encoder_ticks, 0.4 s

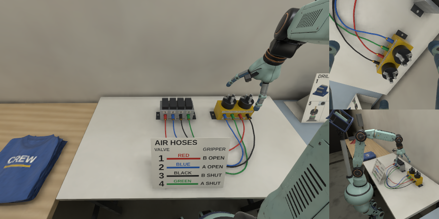R joints 33 6 97 7 63 -23, 402 -241 300, 14 -4 -99, 97 -21 15, 142, tips 0 -82 147, 71 41 147, -71 41 147. Torso joints 281. Base. Camera 49 193 670, 66 -15 -74, -22 -98 0
2428,2111,3153,2132,2766,1783,142,0,-82,147,71,41,147,-71,41,147,281,0,0,2048

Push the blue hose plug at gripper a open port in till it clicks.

2428,2110,3149,2132,2772,1783,142,0,-83,147,71,41,147,-71,41,147,281,0,0,2048
